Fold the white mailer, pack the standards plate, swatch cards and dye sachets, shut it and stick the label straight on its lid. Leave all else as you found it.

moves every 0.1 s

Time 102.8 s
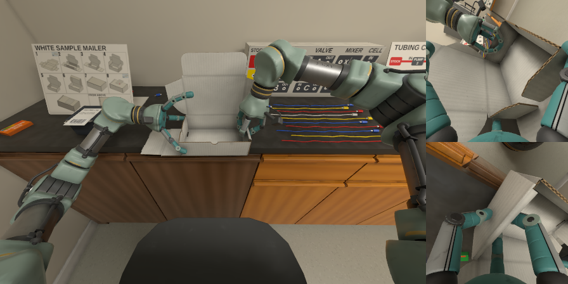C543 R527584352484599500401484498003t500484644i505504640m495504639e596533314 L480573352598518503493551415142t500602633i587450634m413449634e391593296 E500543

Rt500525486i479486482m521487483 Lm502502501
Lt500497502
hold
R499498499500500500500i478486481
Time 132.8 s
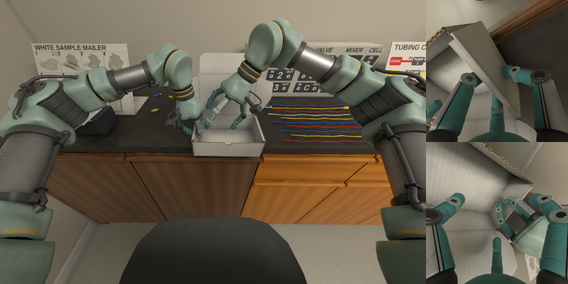C543 R503567352452588500412452500114t500435647i556533647m444532647e590536318 L485585354519598503402519501005t500520645i506498646m496499647e414539318 E500543

R457525499500500506500t500490499i509505499m491505499 Lt500497499i490504494m510505493
R472520499 Lm510505494
Rt500496500m496502500
R497501499t500499500 Lt500497499i490503495
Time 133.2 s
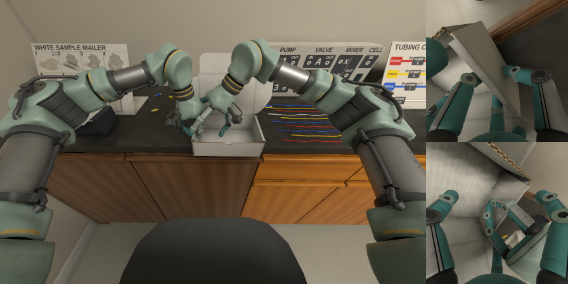C543 R490574352447585500415447501133t500425647i564537646m435537647e583543321 L485585354520598503402520501005t500520645i506498646m495498647e414539318 E500543

hold
hold
Lm510504494
hold
R501499498 Li491504495
hold
hold
R500498498
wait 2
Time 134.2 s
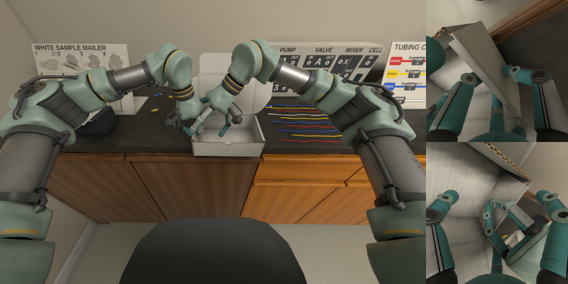C543 R491574351447585500415447501133t500426647i565538646m435537647e583543321 L485585354520598503402520501005t500520645i507498647m495498647e414539318 E500543

R503503502500500497500t500501500i499499500m501499500
R506507504500500495500
R506512504500500495500
R504513501
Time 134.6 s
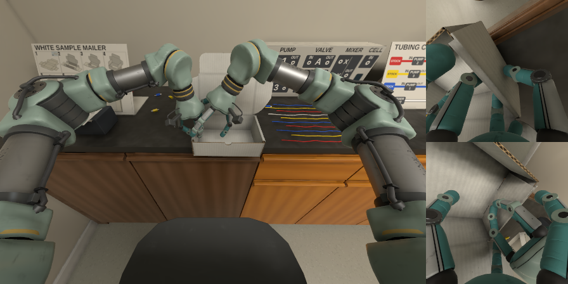C543 R492576353451587500413451501131t500426646i563537646m436536647e583542321 L485585354520598503402520501005t500520645i507498647m495498647e414539318 E500543

R501514499
R501513499 L500499499
R500512499
Ri499496501m501496500
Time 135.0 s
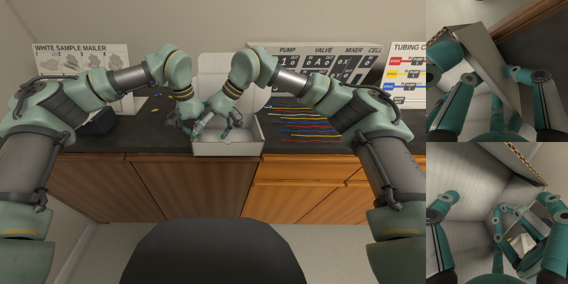C543 R493579353450587500413450500135t500427646i564542645m436541646e584544322 L485585354519598503402519501005t500521645i507499647m495499647e414539319 E500543

Ri498494502
Ri498493502
Ri497492503m502493502
Ri497491503m502492502
Ri496490503m502491502
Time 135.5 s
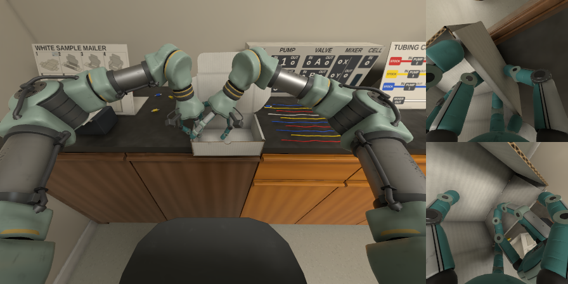C543 R492579354449586500414449500135t500426646i565542645m436542645e584545322 L485585354519598503402519501005t500521645i507499647m495499647e414539319 E500543

R499506498i496489503m502490502 Lt500494498i487505492m513506492
R500497498500500497500i496488503m502489503 Lt500485493i476511482m524512481
R502486498500499496500t500503500i495490502m503491502 Lt500475486i466517468m534518467
R506473498t500508502i489490503m512490503 Lt500474484i465518465m535519463
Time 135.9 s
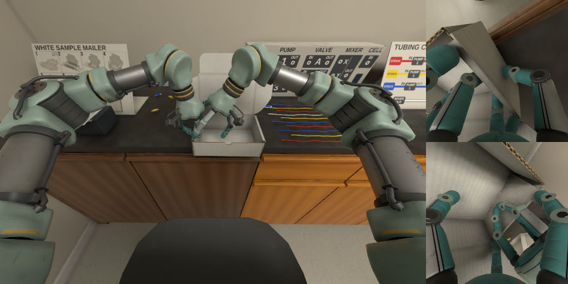C543 R493577353451587499413451500126t500428647i561534647m438534647e583543321 L485586354520598503402520501003t500518644i506499646m496499646e414539318 E500543

R512462497500499495500t500518503i476487503m526486502 Lt500475485i465518465m535519464
R519454496501499495500t500528501i464481498m538481497
R525452493500499493500t500495498i504504498m496504498
R532455490500500493500t500489497i513508497m488509498
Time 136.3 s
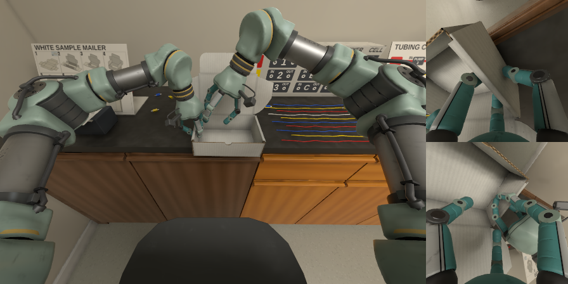C543 R499564352455590499410455499074t500448649i536521649m465520648e584532319 L485585354520598503402520501002t500518644i506499646m496499646e414539318 E500543

R540461486500500492500t500495498i513508498m486508499 L499499500
R548471480500500492500t500502499i506503498m494503499 L492500507500499500500
R552479475500500491500t500504500i501500500m500500499 L485500515500498500500
R554485471500500491500i501501500m499501500 L478500521500497500500
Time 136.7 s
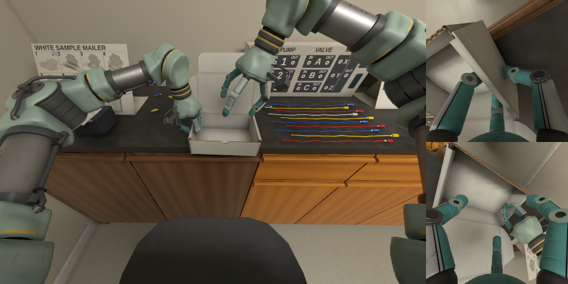C543 R517552345466594500406466499103t500440647i552530647m449529647e593521312 L482586357520598503402520499002t500518644i506499646m497499646e413539318 E500543

R554488470500500490500t500502500 L476500523500497500500
R555488470500500490500t500506500i494497500m505497500 L474499522500496500500
R555487471500500490500t500503500i498499500m502499500 L473499521500496500500t500476486
R555486472499500491500t500507500i492495500m509495500 L470499517500494500500
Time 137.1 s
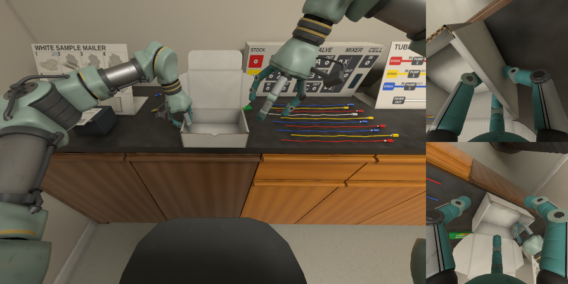C543 R537548336477597500403477499096t500444647i549528647m451528647e605516301 L472586365520598504402520495002t500518644i506499646m497499646e410539317 E500543

R555485472499500491500t500515499i481489498m519489498 L467499512500492500500
R554485472499500490500t500499500i497498500m503498500 L464499505500490500500
R553486471500500490500t500496500i504502500m495503500 L462499500501490500500
R552487471500500490500 L461499495501493500500
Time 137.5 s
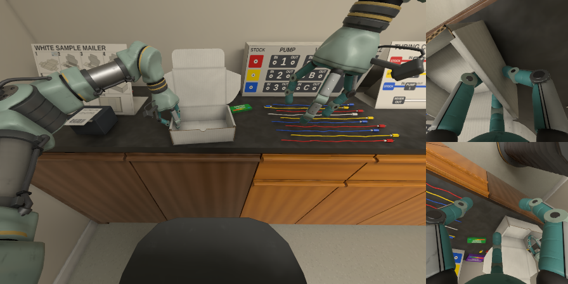C543 R557543326487599500401487499086t500447647i544525647m456525647e616512288 L460586367519598506403520484002t500518644i506499646m497499646e403539314 E500543

R553487471500500490500t500499500i504502500m496502500 L461500493500495500500
R553487471500500490500t500501500 L461500492
R550487473500500491500 L463501492
R534490481500500494500 L474501494
